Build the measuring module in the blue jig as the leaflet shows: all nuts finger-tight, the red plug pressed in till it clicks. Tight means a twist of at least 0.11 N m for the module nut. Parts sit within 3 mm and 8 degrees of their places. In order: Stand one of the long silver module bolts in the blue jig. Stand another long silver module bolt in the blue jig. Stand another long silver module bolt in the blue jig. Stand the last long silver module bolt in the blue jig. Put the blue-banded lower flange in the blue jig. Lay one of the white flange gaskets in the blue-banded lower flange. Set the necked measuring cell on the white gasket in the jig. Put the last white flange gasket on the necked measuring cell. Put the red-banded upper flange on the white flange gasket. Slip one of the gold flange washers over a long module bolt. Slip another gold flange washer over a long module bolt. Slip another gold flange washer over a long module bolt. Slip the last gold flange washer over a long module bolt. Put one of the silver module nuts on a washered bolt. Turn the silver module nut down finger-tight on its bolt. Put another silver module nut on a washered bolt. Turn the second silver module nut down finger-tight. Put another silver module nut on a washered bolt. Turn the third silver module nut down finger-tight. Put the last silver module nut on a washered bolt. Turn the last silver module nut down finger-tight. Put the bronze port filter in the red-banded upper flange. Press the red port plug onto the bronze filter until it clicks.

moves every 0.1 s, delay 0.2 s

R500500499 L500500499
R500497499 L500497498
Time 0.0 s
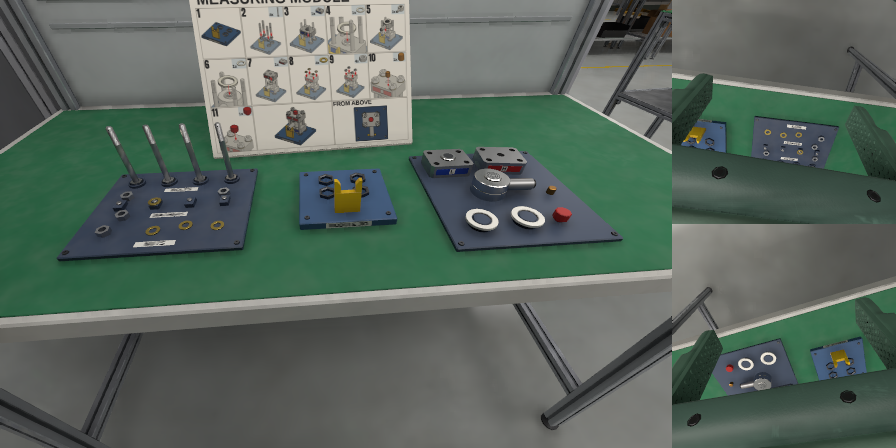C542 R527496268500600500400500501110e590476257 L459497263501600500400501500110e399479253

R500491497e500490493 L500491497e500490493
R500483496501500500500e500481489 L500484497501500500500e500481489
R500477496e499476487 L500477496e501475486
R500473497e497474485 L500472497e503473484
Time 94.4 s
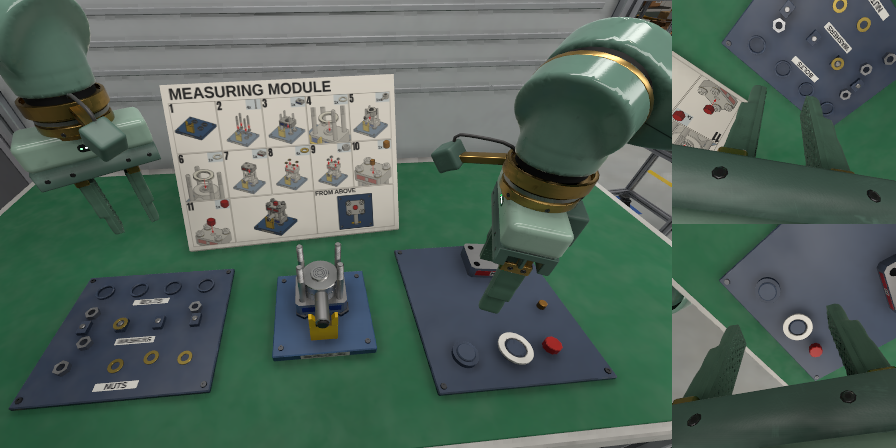C542 R550575307500600501530499595068e617523280 L438567322501600501419501442030e386517273

R527514491500483500500
R524523492500483499500
R516532496500488499500
R507538499500493500503
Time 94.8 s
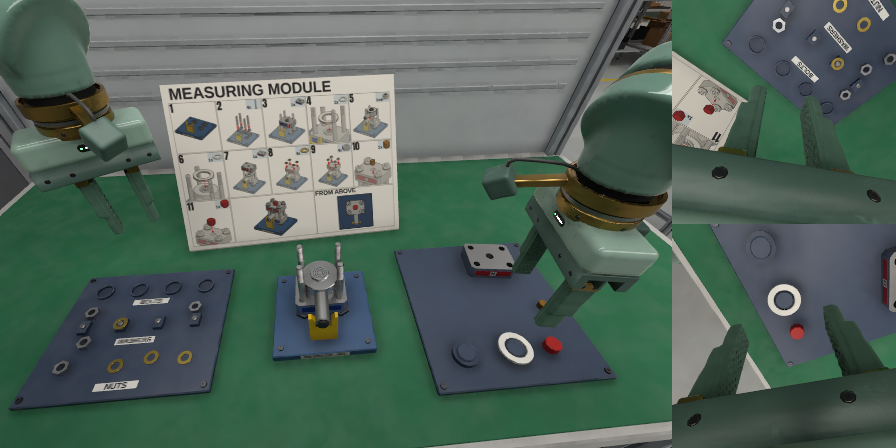C542 R562578303499600500505500600063e626526270 L438567322501600501419501442030e386517273

R502536500
R500529499500498500496
R500520499
R500513499500499500500
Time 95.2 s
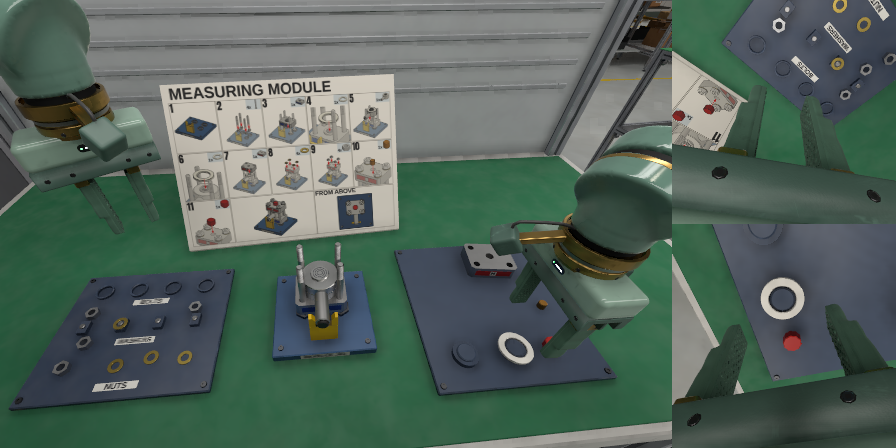C542 R566593303499600500492500600066e629533267 L438567323501600501419501442030e386517273

R500507499
hold
R500499500
hold
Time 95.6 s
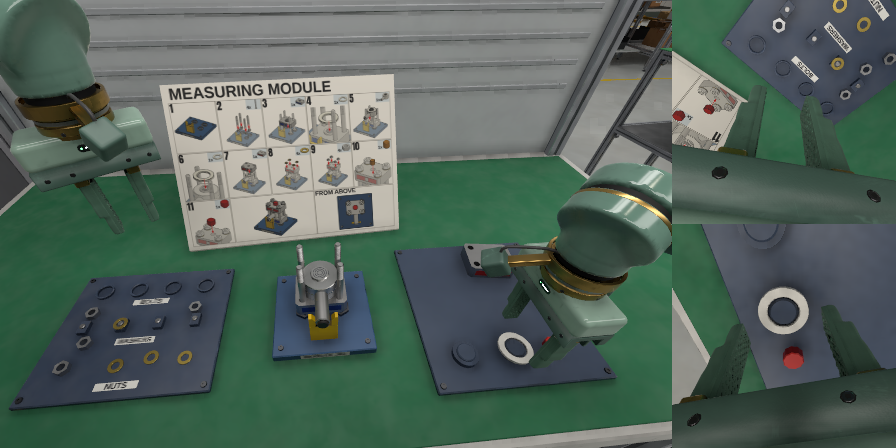C542 R566600302500600500491500600060e629536268 L438567323501600501419501442030e386517273

hold
hold
R500504499500500500503
R500509499500500500496
R500512499
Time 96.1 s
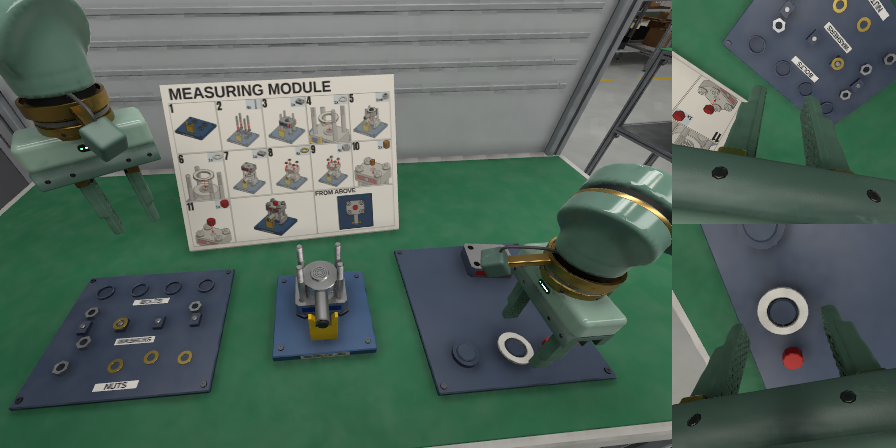C542 R566600303500600500491500600060e629536268 L438567323501600501419501442030e386517273

R500513499
R500511499
R500508498
R500504499
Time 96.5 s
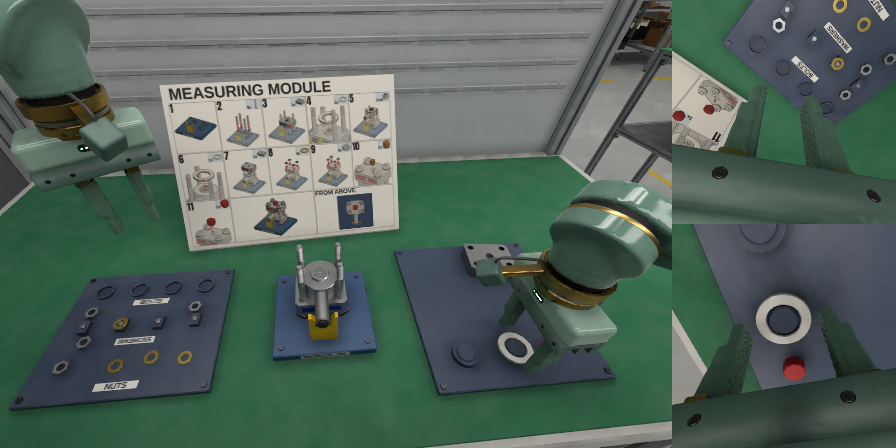C542 R566605302500600500491500600056e629538268 L438567322501600501419501442030e386517273

R500501500501500500503
hold
R500500499500500500495
hold
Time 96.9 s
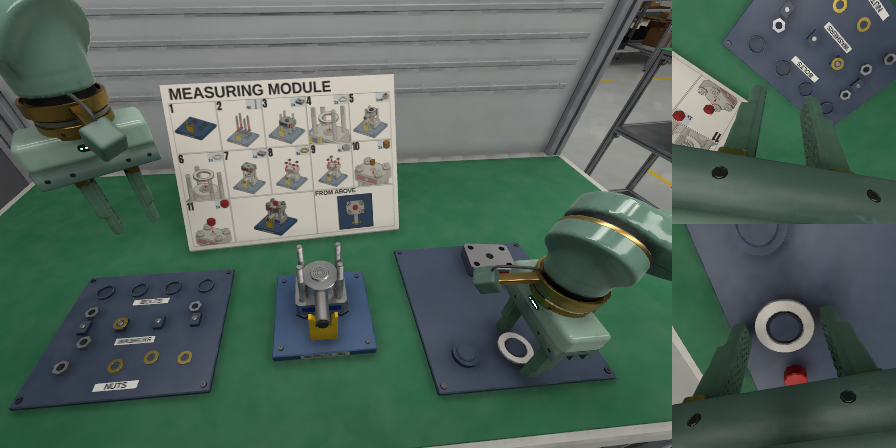C542 R566607302500600500491500600059e629539268 L438567323501600501419501442030e386517273

hold
hold
R500499500500500500486
hold
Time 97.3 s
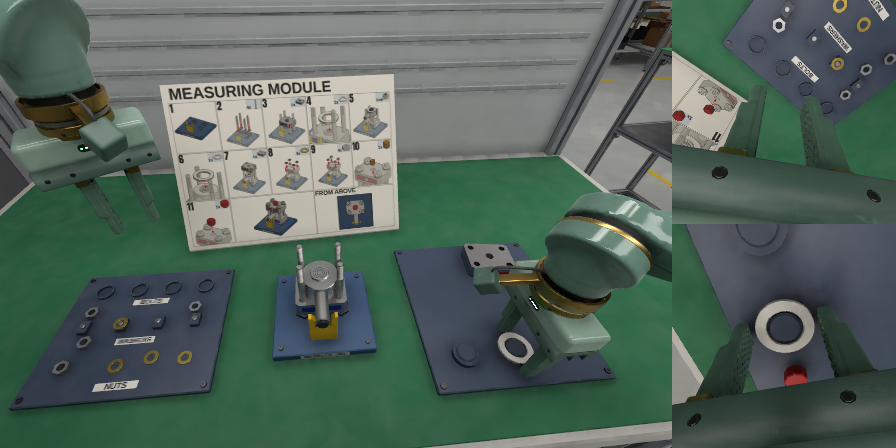C542 R566607302500600500491500600054e629539268 L438567322501600501419501442030e386517273

hold
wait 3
R500494499
R500487499
R500479499
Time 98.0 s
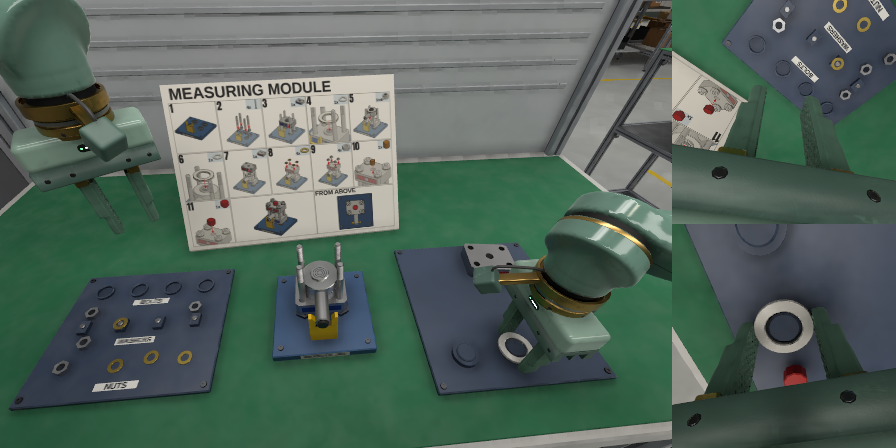C542 R566607302500600500491500600045e629539268 L438567323501600501419501442030e386517273

R500472499
R499464499
R498458499
R494458500
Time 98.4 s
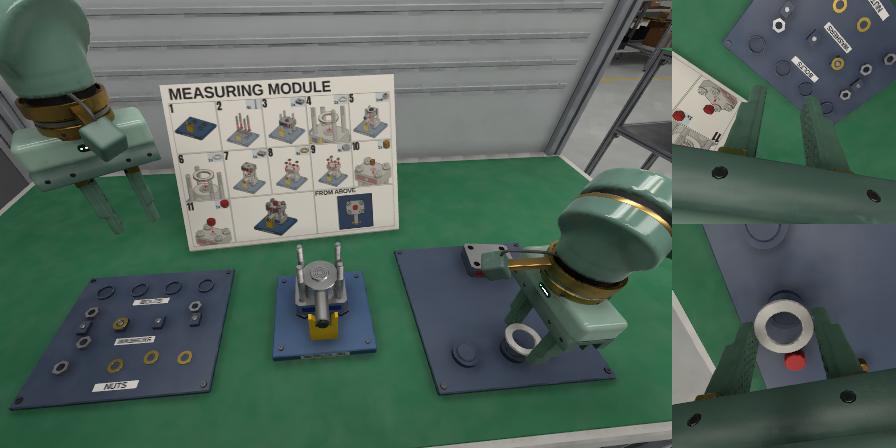C542 R566599302500600500491500600045e630535267 L438567322501600501419501442030e386517273

R487461503
R474469508
R463478512
R458488513
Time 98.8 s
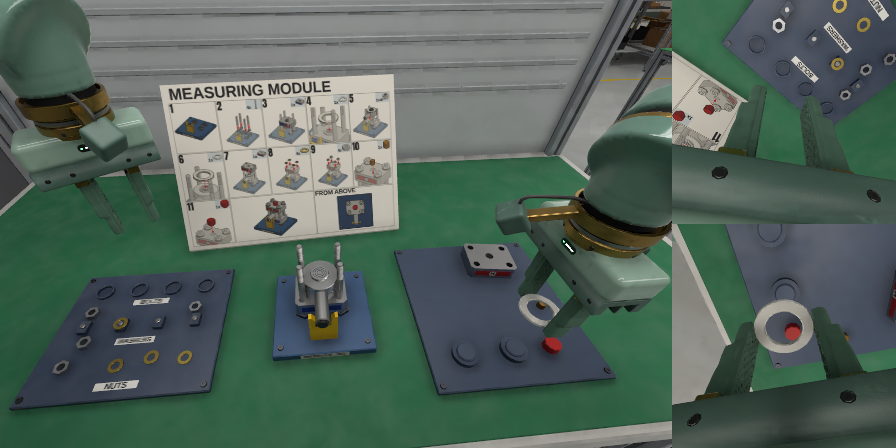C542 R563581302500600500491500600045e628528269 L438567323501600501419501442030e386517273

R456495513
R455498514
R454498515
R453498515
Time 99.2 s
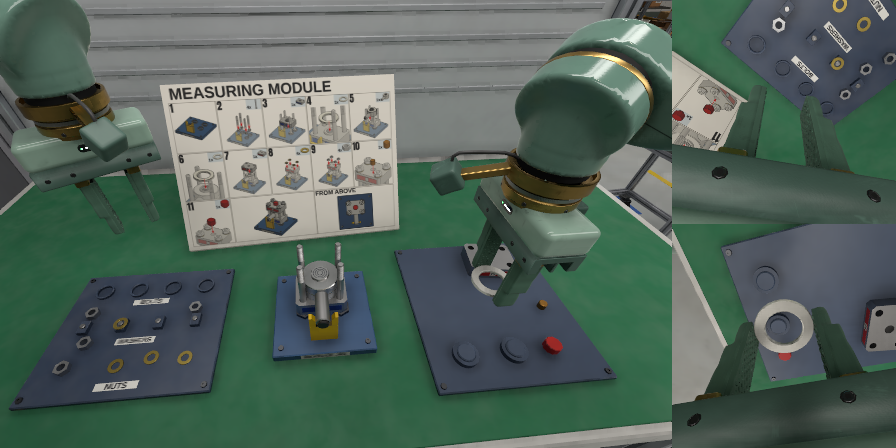C542 R544574309500600500492501600045e612522283 L436566325501600501418501443030e383516275

R452498515
R452498515
R453498515
R455498514
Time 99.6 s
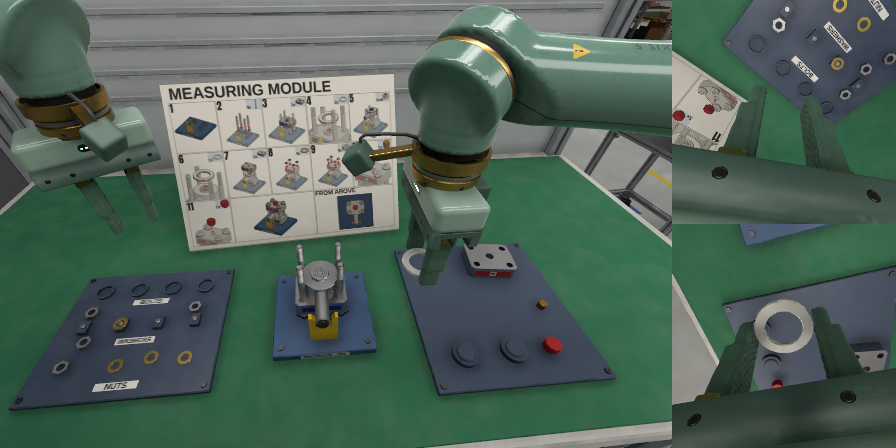C542 R526574314500600499491501600045e595521294 L438567322501600501419501442030e386517273

R459498512
R465499510
R472501508
R479506507
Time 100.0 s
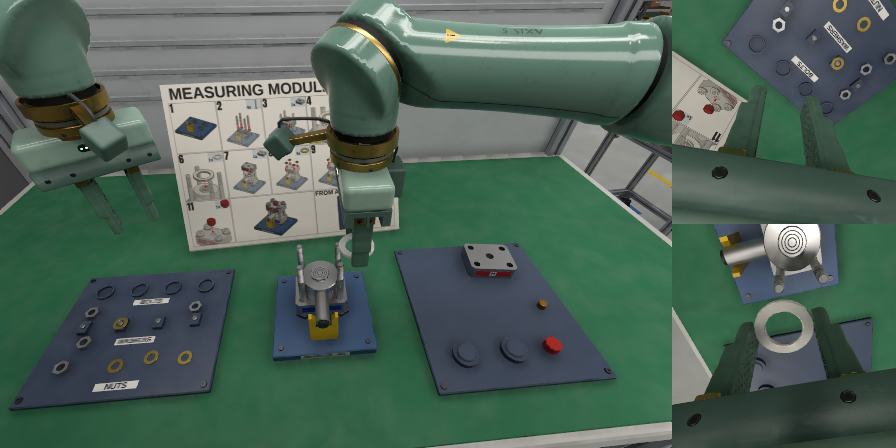C542 R507573320500600499491501600045e576520300 L438567322501600501419501442030e386517273

R485511506
R492516503
R497520501
R500522500
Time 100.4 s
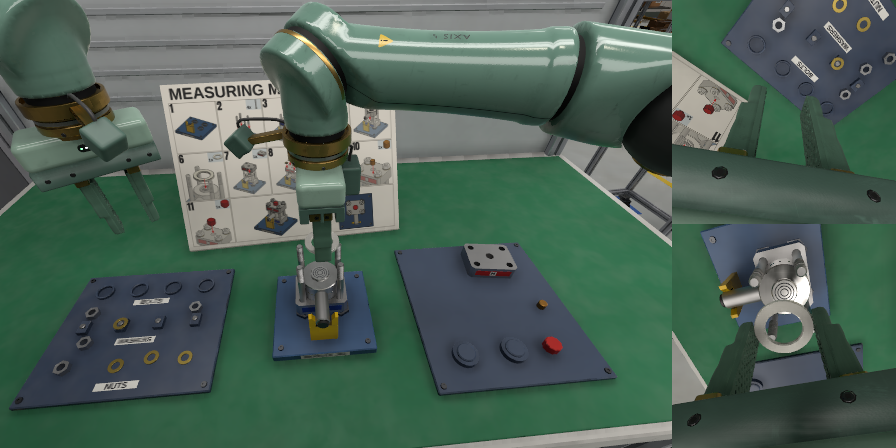C542 R497575323500600500491500600045e566521302 L438567323501600501419501442030e386517273

R500521499
R500517498
R500512499
R500506500
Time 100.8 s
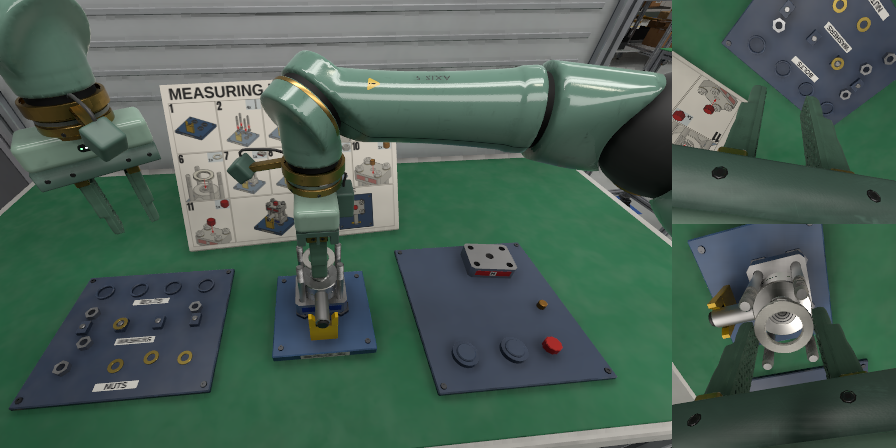C542 R496585323500600500490500600045e566527303 L438567323501600501419501442030e386517273

hold
R500500499
hold
hold
hold
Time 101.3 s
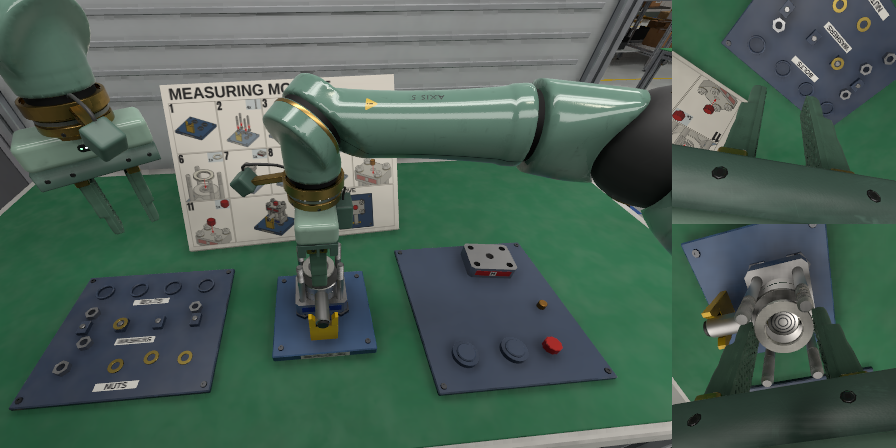C542 R496588323500600500491500600045e566529303 L438567322501600501419501442030e386517273

R500500499
R501502500
R501503500
R501503500
R501503499
R500502499
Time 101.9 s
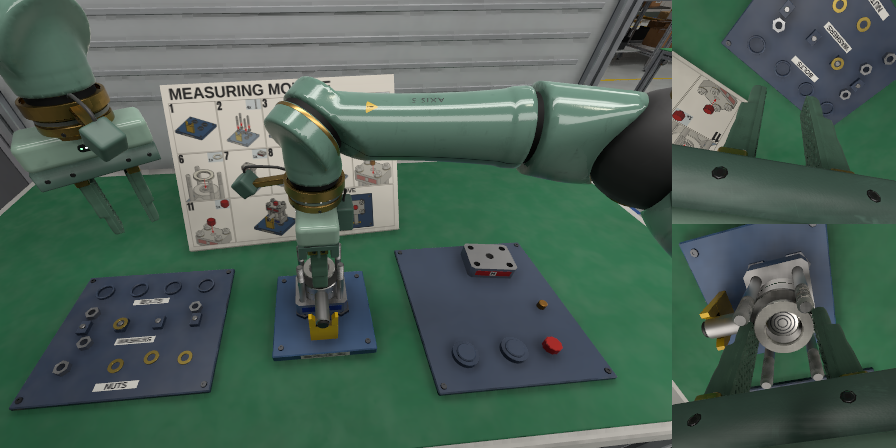C542 R496589323500600500491500600045e566529303 L438567323501600501419501442030e386517273

R500502500
hold
R500501499
R500501499
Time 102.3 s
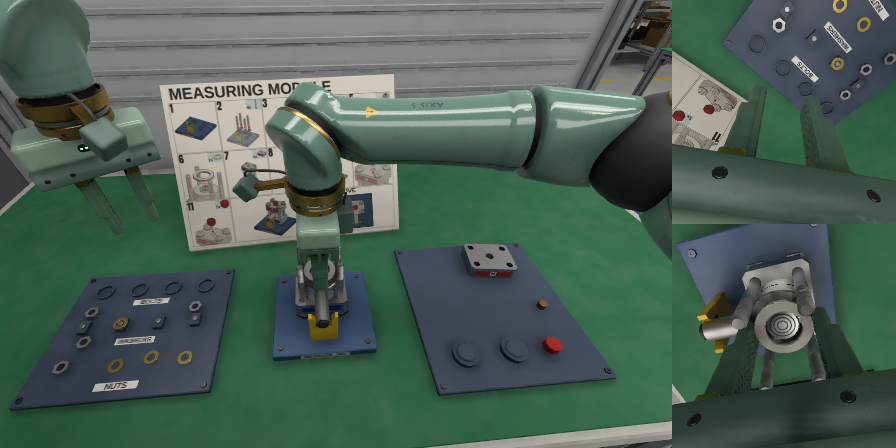C542 R496590323500600500491500600045e566530303 L438567322501600501419501442030e386517273

hold
R500501500
R500501500
R500501499
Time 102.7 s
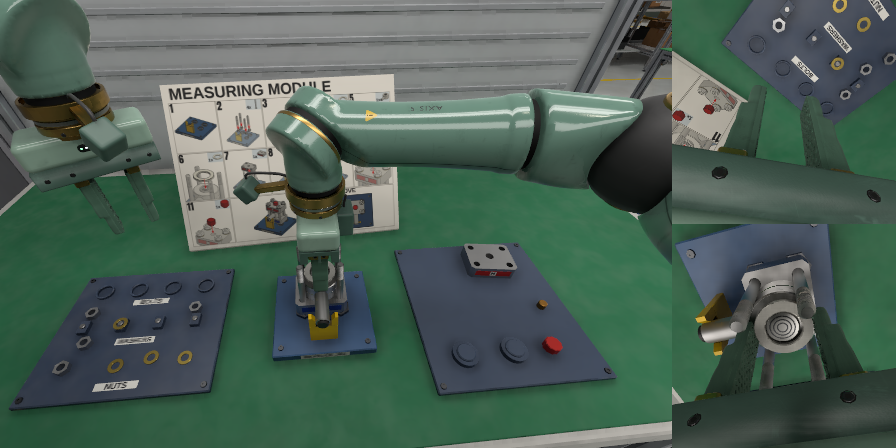C542 R496591323500600500491500600045e566530303 L438567323501600501419501442030e386517273

R500499499
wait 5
R501500500500500500514
R501500500500500500508
hold
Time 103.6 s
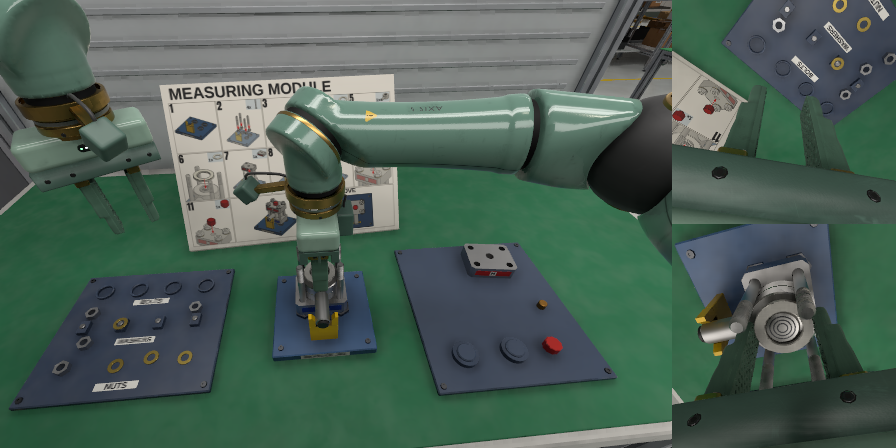C542 R496591323500600500491500600045e566531303 L438567322501600501419501442030e386517273

hold
hold
hold
R500494499
R500487499
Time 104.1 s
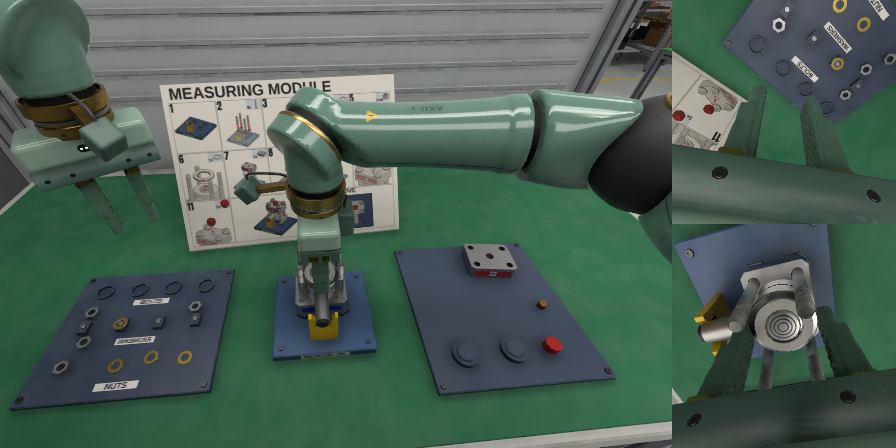C542 R496591323500600500491500600053e566531303 L438567323501600501419501442030e386517273

R500478499
R500472499
R500470499
R501473500500500500504
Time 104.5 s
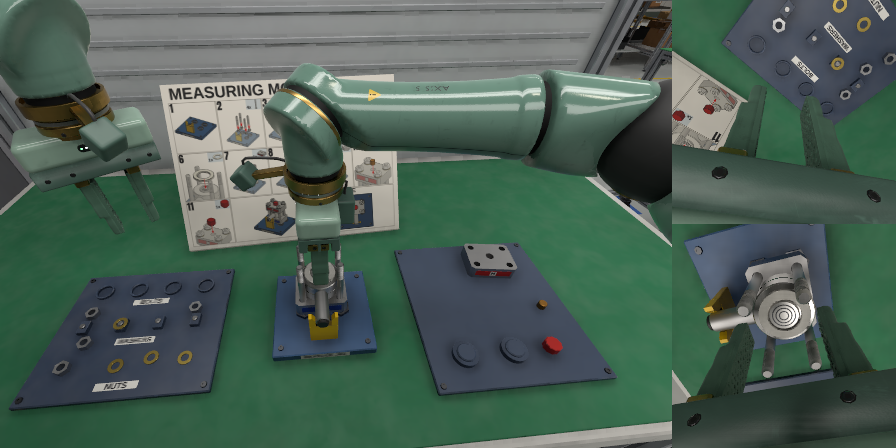C542 R496584323500600500491500600053e566527303 L438567322501600501419501442030e386517273

R508479502
R517486504500501500500
R525494507500502500500
R531500508500502500503
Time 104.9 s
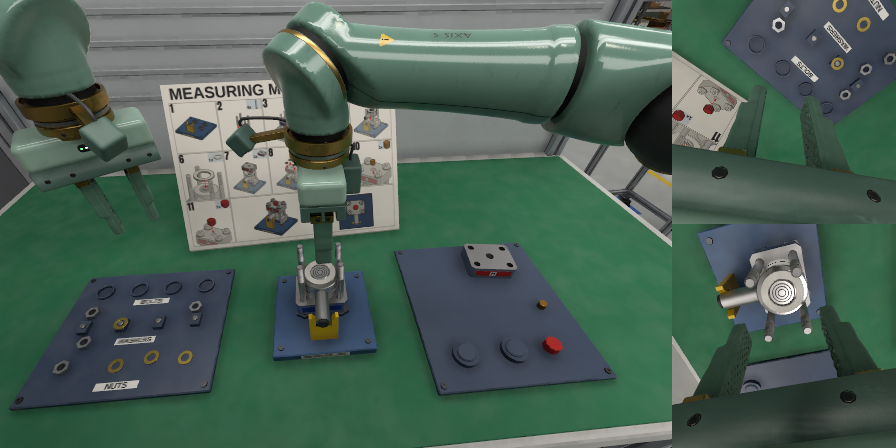C542 R499574324500600500491500600057e567520301 L438567323501600501419501442030e386517273

R537502510500502499500
R543502511500502499504
R547502511500502500500
R549502512500502500504
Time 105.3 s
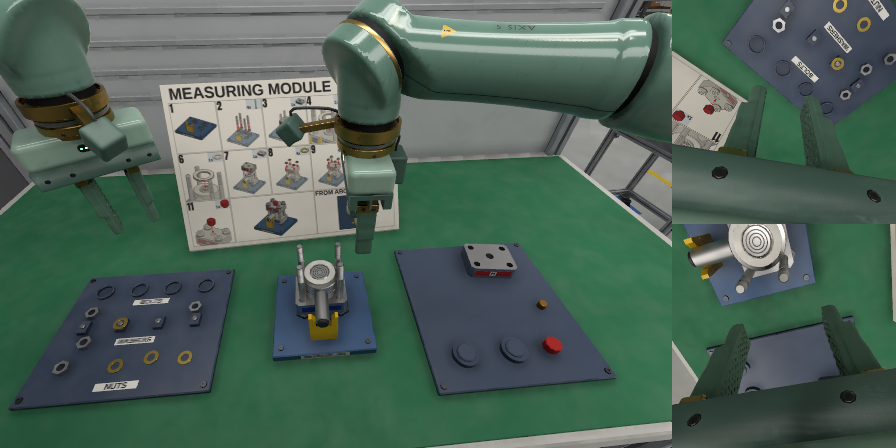C542 R513574328500600500494500600064e578520300 L438567322501600501419501442030e386517273

R549502512500503500500
R547502511500503499504
R547502512500502499500
R549502513500502499503
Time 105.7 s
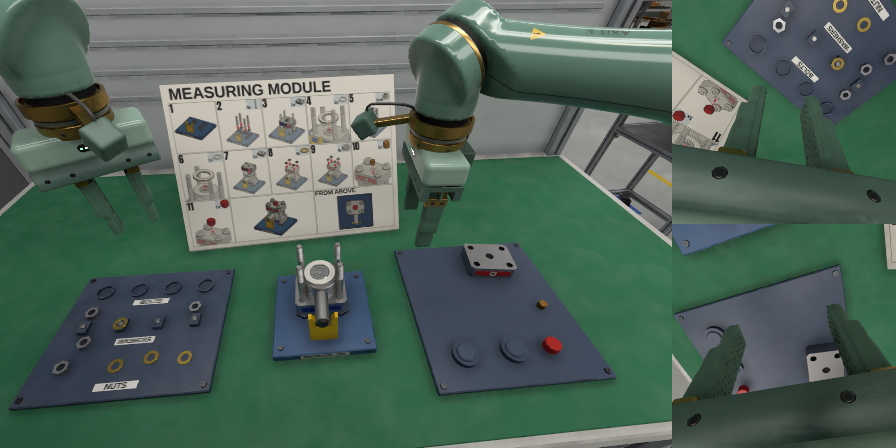C542 R533575333499600500497500600072e594520295 L438567323501600501419501442030e386517273

R549502512500503500500
R548503512500503500504
R546507511
R542514510500502499500
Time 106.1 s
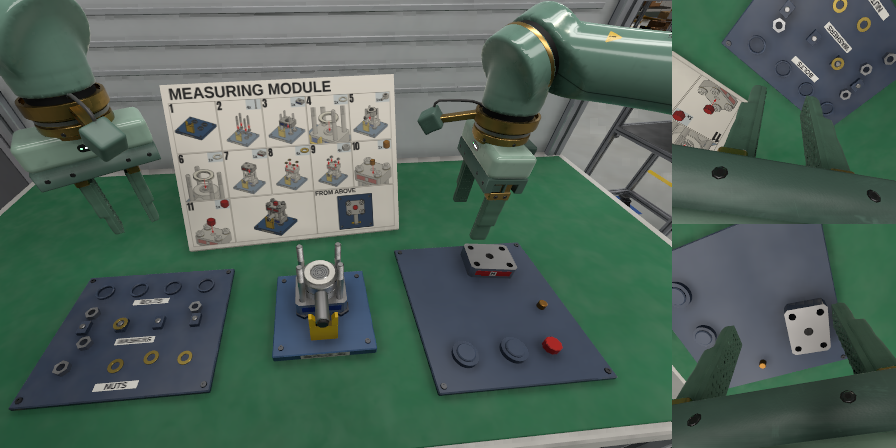C542 R554576339499600500501500600079e606521289 L438567322501600501419501442030e386517273

R531526507
R518536504
R507537502
R501531500
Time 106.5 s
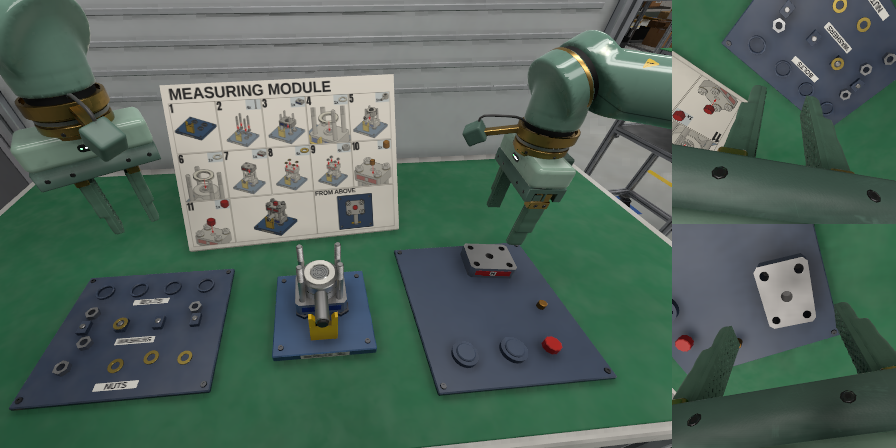C542 R570585343500600500503500600079e613525284 L438567323501600501419501442030e386517273

R500522499
R500513499
R500506499
hold
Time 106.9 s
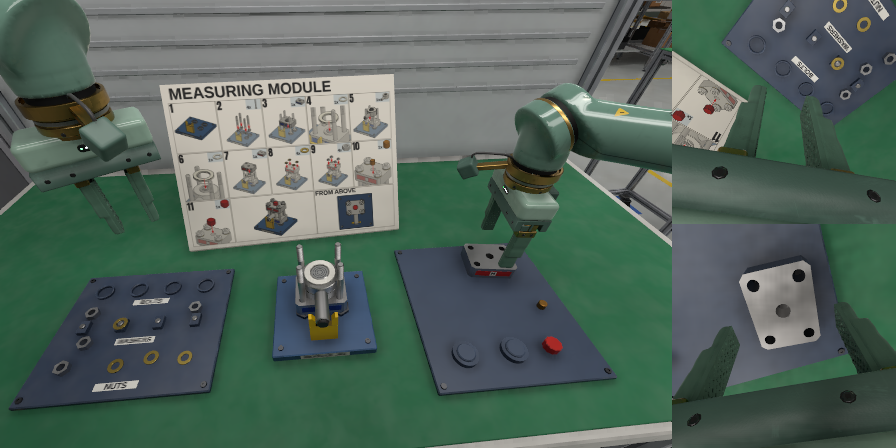C542 R571597343500600500503500600079e614532285 L438567322501600501419501442030e386517273

hold
hold
R500504500500501500503
R500510500500501500495
R499515499
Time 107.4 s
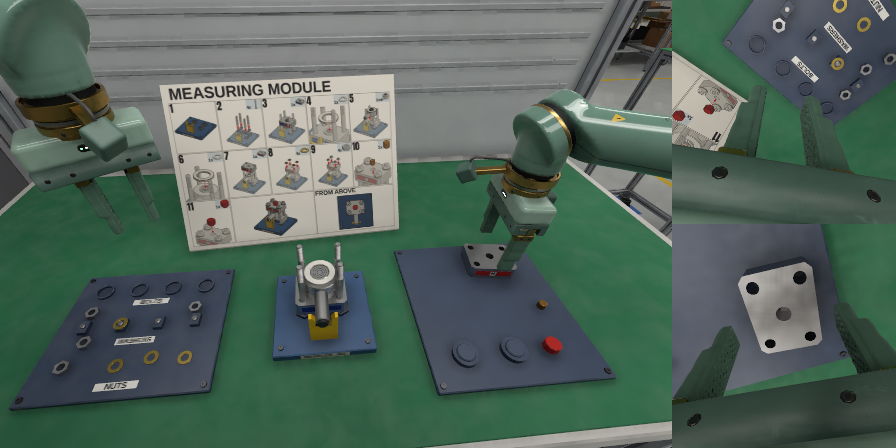C542 R571598343500600500503500600079e614533285 L438567322501600501419501442030e386517273

R499516498500500500494
R499513499
R499510499
R499505500
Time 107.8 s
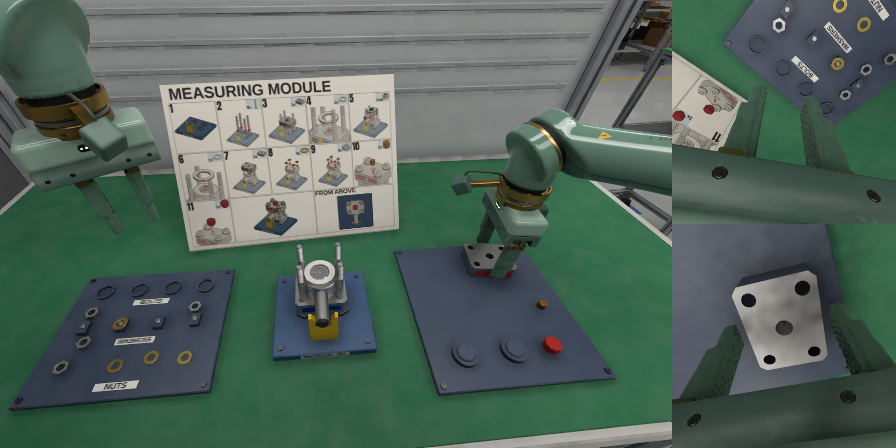C542 R571605343500600500504500600072e614536286 L438567322501600501419501442030e386517273

hold
hold
hold
R500500499500500500460
R500500499500500500460
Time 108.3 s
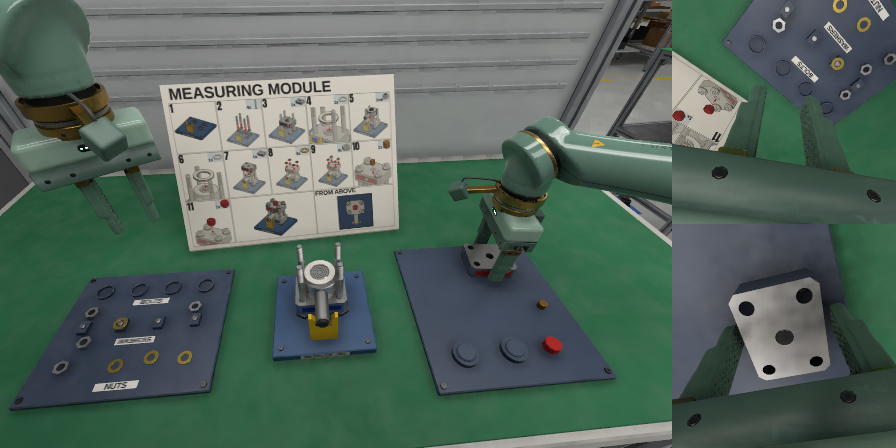C542 R570607343500600500504500600072e613537286 L438567322501600501419501442030e386517273

R500500500500500500460
R500499500500500500490
R500499500500500500490
R500499499500500500490
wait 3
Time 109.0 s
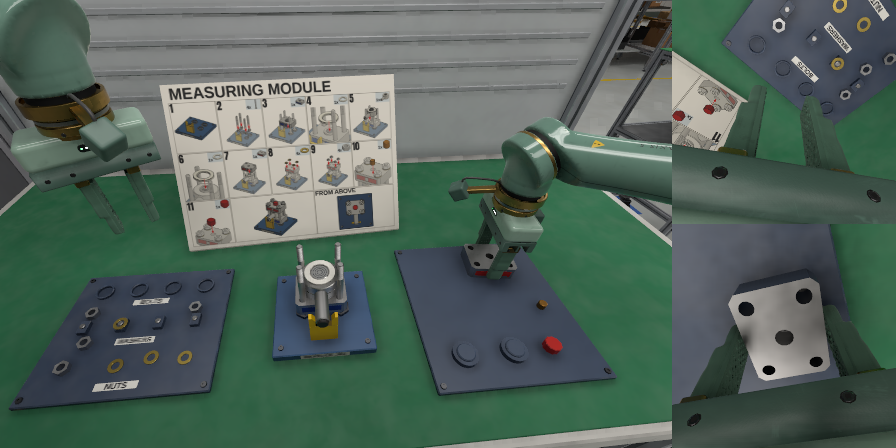C542 R570607343500600500504500600060e613537286 L438567323501600501419501442030e386517273

hold
R500494500
R500487500
R500475500
R500466499
R500458499
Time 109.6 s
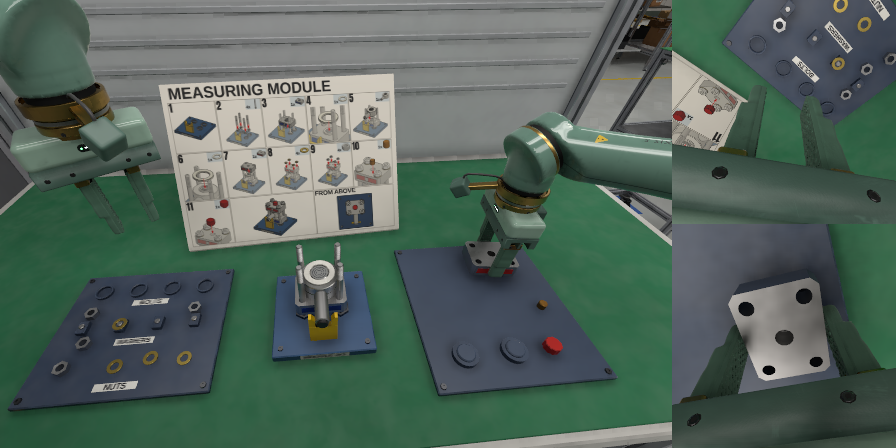C542 R569603343500600500505500600060e611536286 L436566325501600501418501443030e383516275

R500456499
R499457499
R496458499
R487460497500499500500
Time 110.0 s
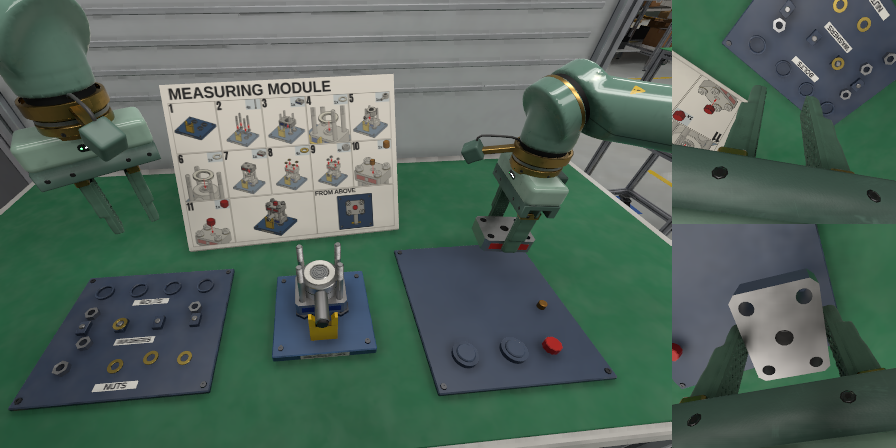C542 R569587343500600500505500600060e612528284 L436566325501600501418501443030e383516275

R477465494
R466476491500498500500
R458487488500498500500
R453495487500498500500
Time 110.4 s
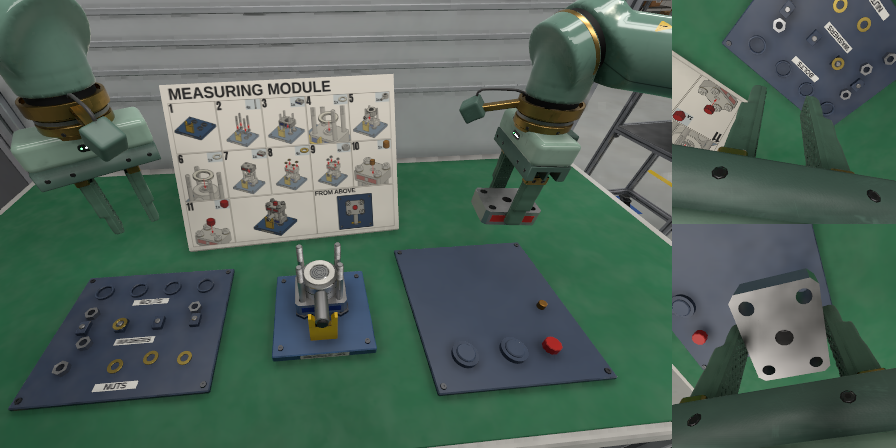C542 R562572342500600500504500600060e609520285 L436566325501600501418501443030e383516275

R450498487500497501500
R449497487500497501500
R450497486500497500500
R451497487
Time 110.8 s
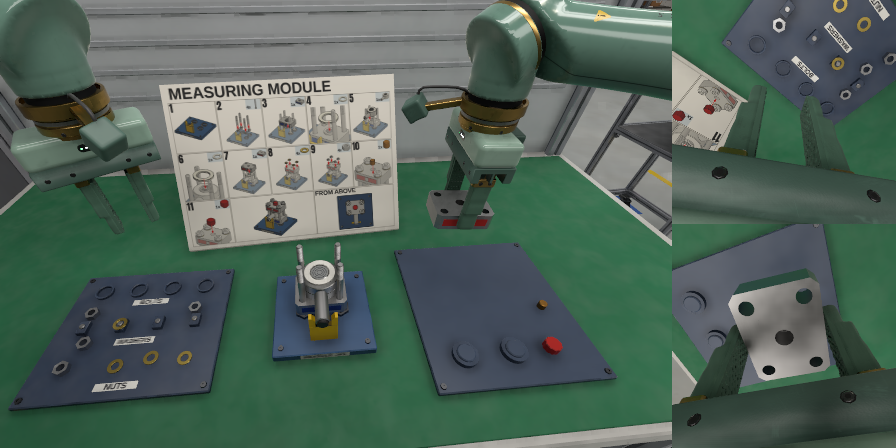C542 R542571337500600500500500600060e600518290 L436566325501600501418501443030e383516275

R451496487500498500500
R451496488500497501500
R451497488501497501500
R455497488501498500500
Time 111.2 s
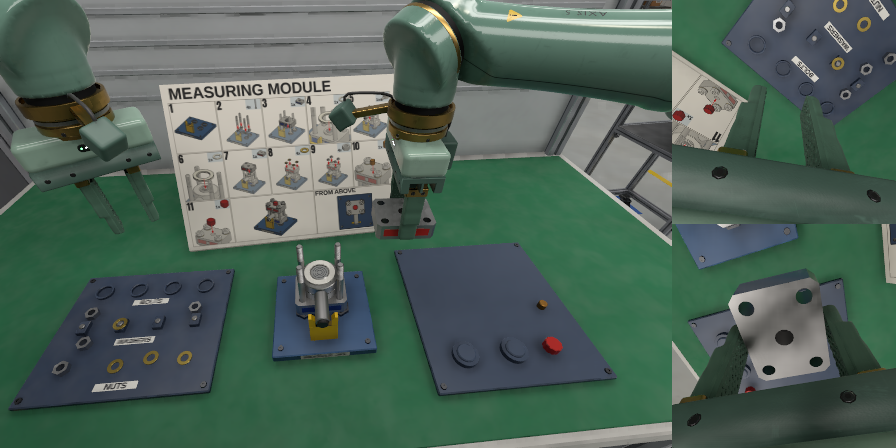C542 R520571332500600499497501600060e586517297 L436566325501600501418501443030e383516275

R460497489500498500500
R468497491
R476498492500499501500
R483502494e487507503
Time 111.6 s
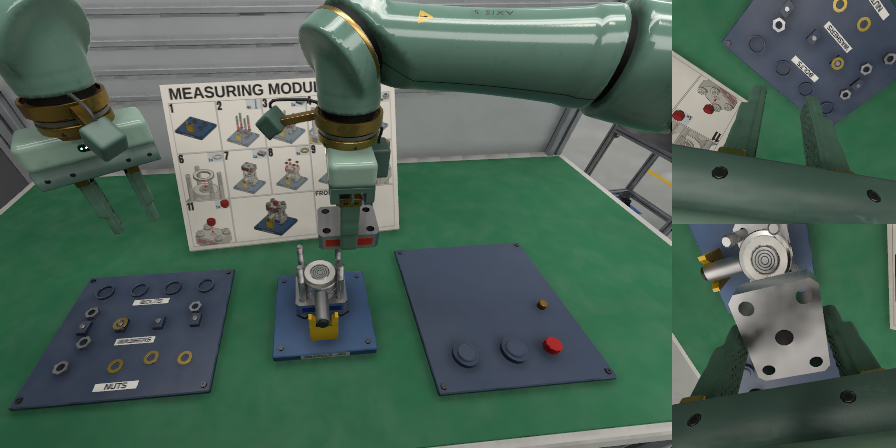C542 R502571327500600500493500600060e571517300 L436566325501600501418501443030e384516275

R488507496501499500500
R493509497
R498508498
R500504498
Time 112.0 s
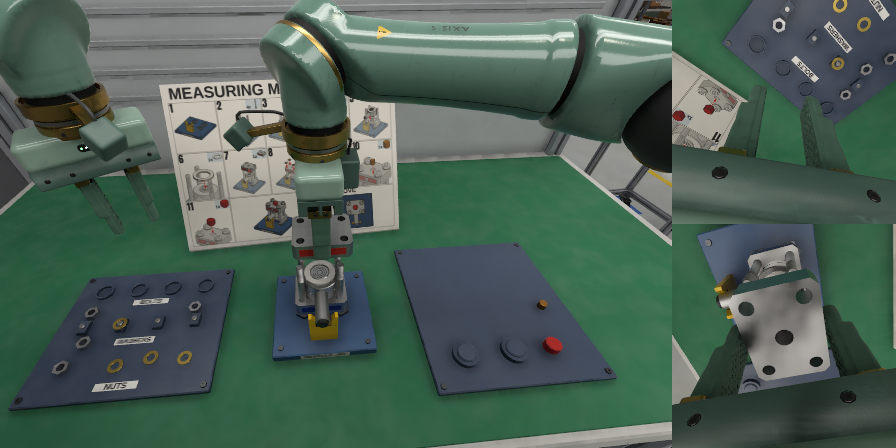C542 R495573325500600500492500600060e564519302 L436566325501600501418501443030e383516275

hold
hold
hold
hold
R500498498
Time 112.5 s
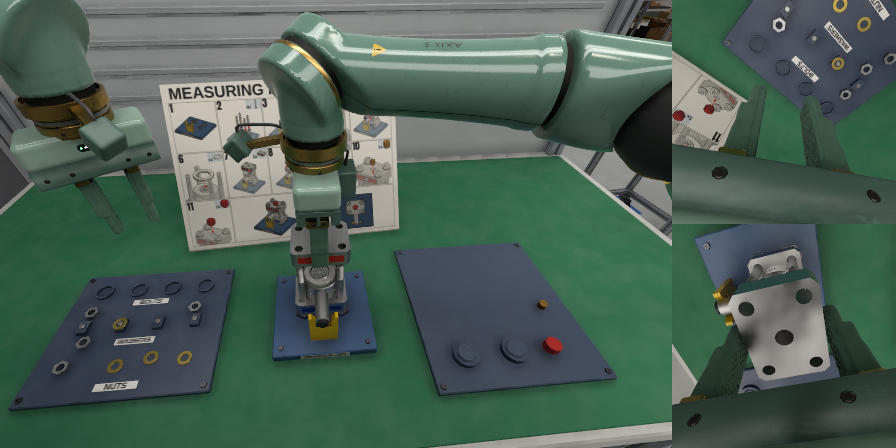C542 R495576325500600500492500600060e564521302 L436566325501600501418501443030e383516275

R499499497
R499499496
R499499496
hold
R500499499
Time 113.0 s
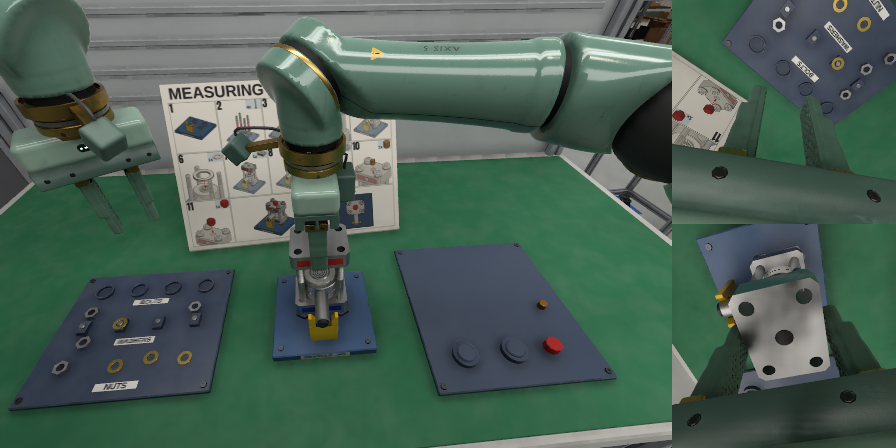C542 R494577324500600500492500600060e564521302 L436566325501600501418501443030e383516275

R500499499
R500499499
R501498499500499500500
R501499499
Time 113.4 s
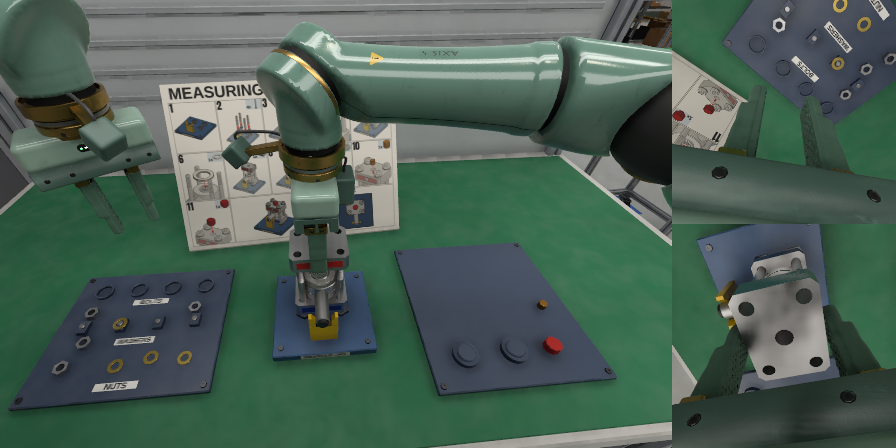C542 R494577324500600500492500600060e564522302 L436566325501600501418501443030e383516275

hold
R500499499
R500499499
R500499499
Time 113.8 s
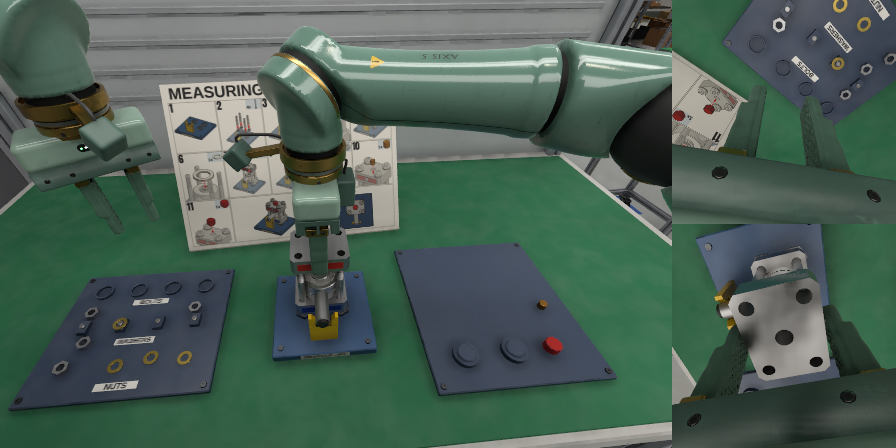C542 R494578324500600500491500600060e564522302 L436566325501600501418501443030e383516275

R500500499
R500501499
R500501499
R500501499
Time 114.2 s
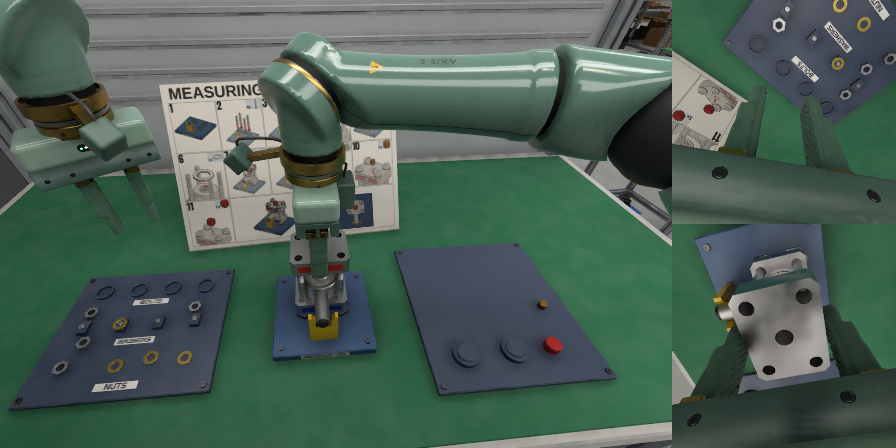C542 R494579324500600500491500600060e564523303 L436566325501600501418501443030e383516275

R500502499
R500503498
R500503498
R500503499
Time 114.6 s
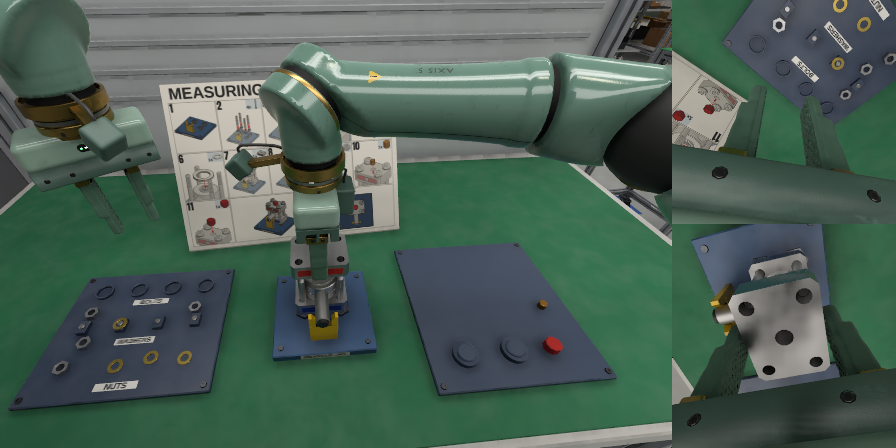C542 R494581324500600500491500600060e564524303 L436566325501600501418501443030e383516275

R500502499
R500502498
R500503498
R500503499
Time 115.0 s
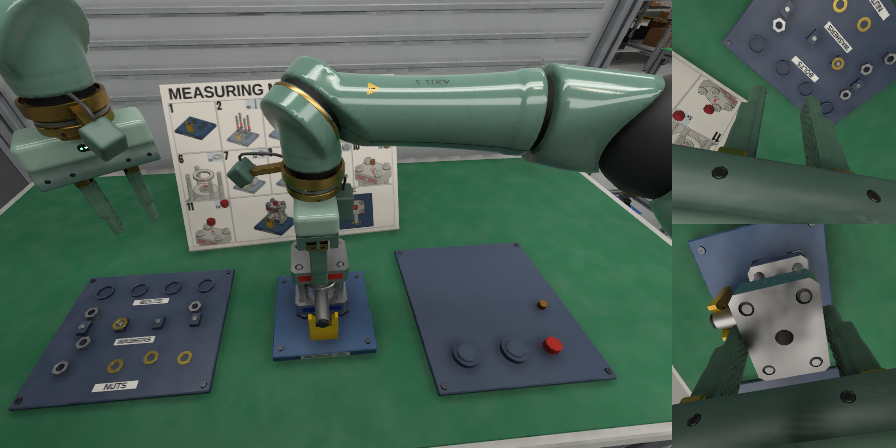C542 R494584324500600500491500600060e564526303 L436566325501600501418501443030e383516275

R501502499
R501500499
R500500499
R500500499
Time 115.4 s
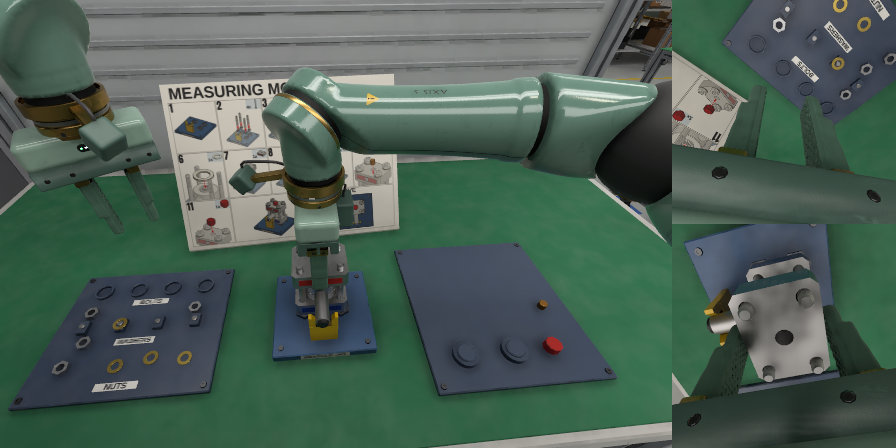C542 R494586324500600500491500600060e564527303 L436566325501600501418501443030e383516275

R500499499
R500499499
hold
R500499499
